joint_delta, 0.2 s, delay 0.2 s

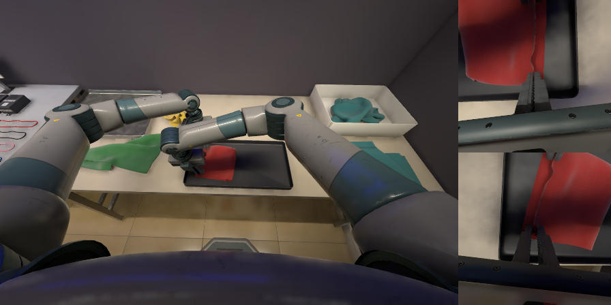R joints 73 -9 -104 88 -111 90 -78, 468 145 23, 11 -17 -98, -1 -98 17, 12. L joints 70 31 -89 87 84 -74 -125, 613 130 21, -10 -17 -98, 0 99 -17, 2. Torso joints 765. Base. Camera 128 4 678, 56 2 -83, 3 -100 0

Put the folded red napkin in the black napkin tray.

R499499499508500503509494 L500500500500500500500501 B500500500
